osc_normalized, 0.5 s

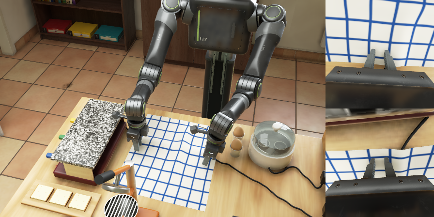R 681 -224 932, 0 0 -100, -100 -1 0, 22. L 683 59 933, 0 -20 -98, -100 0 0, 22. Camera 1641 159 2025, -73 -21 -66, -27 96 -1

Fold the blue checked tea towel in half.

[0.002, -0.003, -0.032, 0.000, 0.000, 0.000, 0.59, 0.006, 0.001, -0.029, 0.000, 0.000, 0.000, 0.60]
